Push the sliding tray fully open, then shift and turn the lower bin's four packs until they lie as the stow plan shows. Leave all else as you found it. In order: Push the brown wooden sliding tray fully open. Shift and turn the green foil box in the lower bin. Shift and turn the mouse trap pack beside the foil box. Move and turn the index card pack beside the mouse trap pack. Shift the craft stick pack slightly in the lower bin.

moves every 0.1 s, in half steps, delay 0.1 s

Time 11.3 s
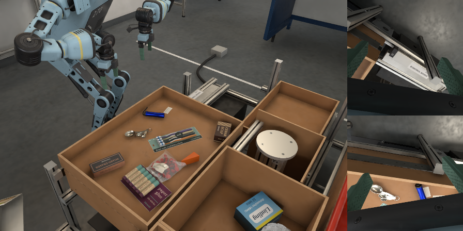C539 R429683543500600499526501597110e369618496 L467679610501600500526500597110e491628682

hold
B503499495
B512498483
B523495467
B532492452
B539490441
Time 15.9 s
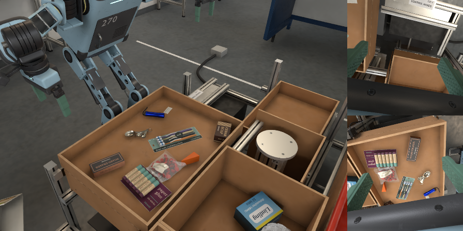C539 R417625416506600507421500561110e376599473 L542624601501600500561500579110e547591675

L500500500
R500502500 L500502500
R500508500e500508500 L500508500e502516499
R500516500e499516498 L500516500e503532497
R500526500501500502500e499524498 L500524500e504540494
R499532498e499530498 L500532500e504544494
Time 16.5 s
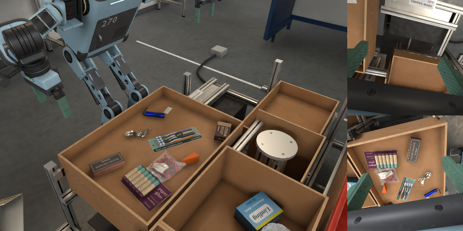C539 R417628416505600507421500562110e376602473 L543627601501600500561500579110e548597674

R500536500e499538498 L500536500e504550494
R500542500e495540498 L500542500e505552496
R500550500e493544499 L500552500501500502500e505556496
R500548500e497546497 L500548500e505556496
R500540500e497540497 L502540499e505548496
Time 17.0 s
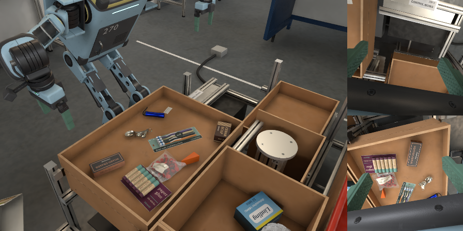C539 R417640416505600507421499562110e375614472 L542639602500600501561500579110e549612673

R500540500e497540497 L502540499e505546496
R500542500e497542497 L500542500e505550496
R500540500e498540496 L500540500e505548496
R499536498e498536496 L500536500e505542496
R500536500e498536496 L500536500e507542495
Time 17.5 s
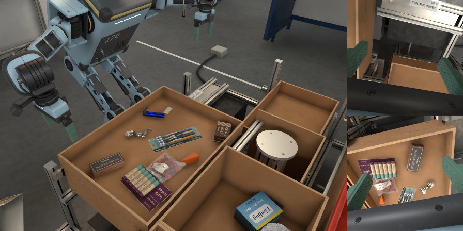C539 R417651416505600507421499562110e374625472 L543650601500600500561500579110e550625672

R500540500e497540497 L500540500e507546495
R500540500e498540496 L500540500e507546495
R500534500e498536496 L500534500e507542495
R500534500e498534496 L500534500e507540495
R500534500e498534496 L500534500e507538495
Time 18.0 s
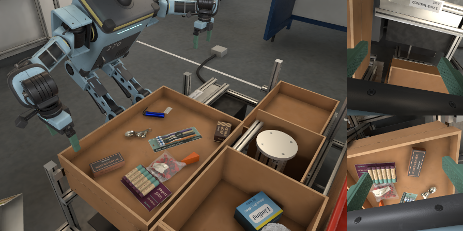C539 R417661416505600507421499562110e373635471 L543660601500600500561500579110e552637671

R500536500501500502500e498534496 L502536499e507540497
R500538500e498538496 L502536499e509542496
R500542500e496542495 L500542500e509544496
R500544500e494544496 L500544500e509544496
R500540500e496544495 L500540500e509544496
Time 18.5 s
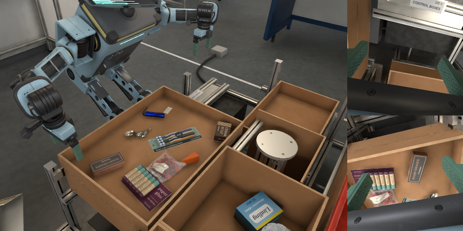C539 R417672416504600508421499562110e372646470 L543671601500600500561500579110e554649670

R500538500e498544496 L500540500e509542496
R500536500e497540497 L500538500e510538498
R500542500e497542497 L500542500e510542498
R500542500e497544497 L500542500e509544496
R500540500e495542498 L500540500e509542496
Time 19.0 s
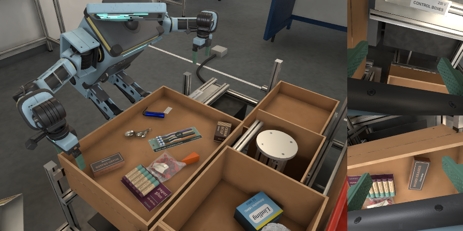C539 R417684416504600508421499562110e371658469 L543683601500600500561500579110e557661669

R500538500e497542497 L498538501e510540498
R500542500499500498500e497544497 L498542501e510542498
R500542500e495544498 L500542500e507544497
R498536501e497540499 L500536500e507540497
R498532501e499536498 L501534502e506536498
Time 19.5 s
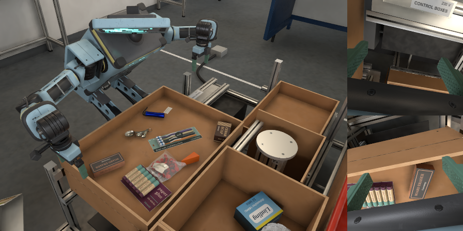C539 R417695416505600507421500562110e370670468 L543694601500600500561500579110e559673668

R498532501e499532498 L501532502e506532499
R498532501e499534498 L498532501e506534498
R500526500e499532498 L498526501499500498500e505532496
R500522500e501526497 L500522500e505526496
R500514500e500520500 L500516500e502516499
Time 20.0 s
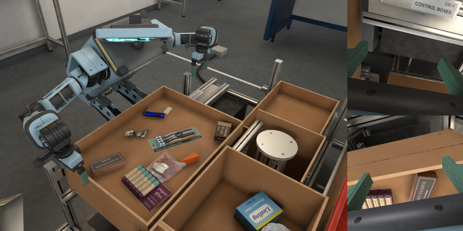C539 R417703416505600507421500562110e369679467 L543702601501600500561500579110e561681668

R500508500e500510500 Le500508500
Re500502500
R500502500 L500502500
hold
hold
R496526502502500499500
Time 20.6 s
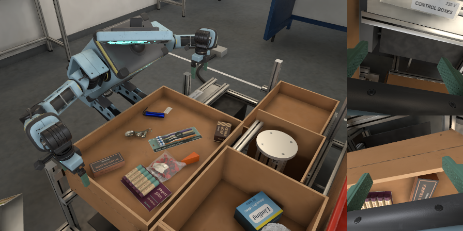C539 R417704416505600507421500562110e369680467 L542703601501600500561500579110e561682668

R493552503503502497500
R491568504505502496500
R492572506505502496500
R501562513503502497500
R509540522
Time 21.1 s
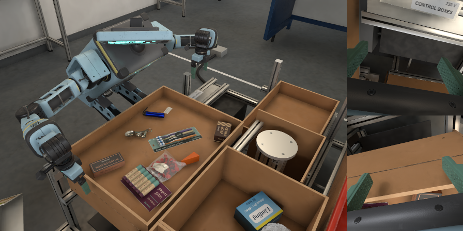C539 R415720417508599510422500563110e362678471 L542703601501600500561500579110e561682668

R518520527502500499500
R523506529
R526502535
R531500543
R538498549
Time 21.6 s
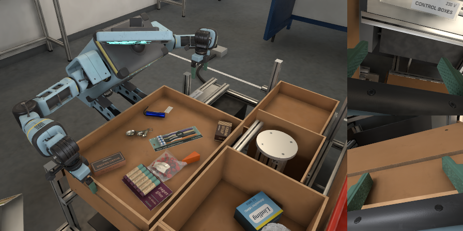C539 R420724425508599510422500563110e360676472 L542703601501600500561500579110e561682668

R543498556
R551498563
R556498570
R560498574
R561500576
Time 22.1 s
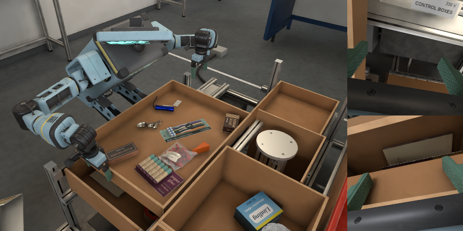C539 R434724442509599510422500563110e362679471 L542703601501600500561500579110e561682668

R561500576
R562500578
R562500578
R561500576e556538483
R561500576
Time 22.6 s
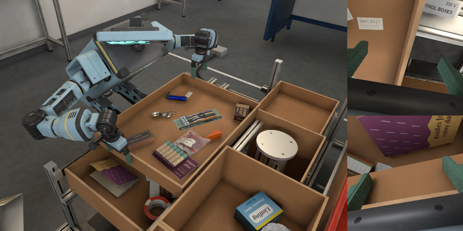C539 R451724463509599511422500563110e374690467 L542703601501600500561500579110e561682668

R561500576
R563500577e577532487
R564500579e584516488
R563500577e582504489
R563500577e583494491
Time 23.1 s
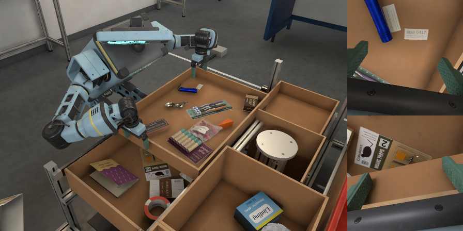C539 R468724485509599511422500562110e395696463 L542703601501600500561500579110e561682668

R563500576e590492497
R563498577e591492500
R562498578e592492507
R562498578e595494514
R563498577e595486518
